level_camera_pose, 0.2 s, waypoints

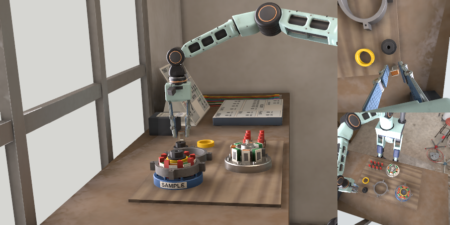R 19 441 1783, 0 100 0, -100 0 6, 34. Base. Camera 495, -1 20 98, 100 6 0
R505610696500600500400500506034 B500500500

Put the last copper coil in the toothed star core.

R505613696500600500400500506034
